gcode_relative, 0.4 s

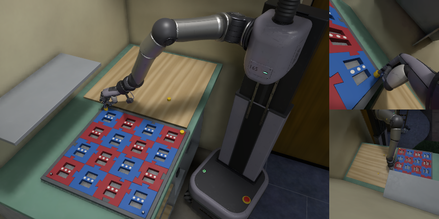R 444 -510 860, 24 -19 -95, 58 -76 30, 0, tips 17 37 68, 14 40 105, 5 37 62, -9 34 55. Base. Camera 926 250 1655, -55 -47 -69, -65 76 0

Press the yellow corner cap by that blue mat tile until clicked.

G91 G1 X-1.7 Y2.7 Z-1.1
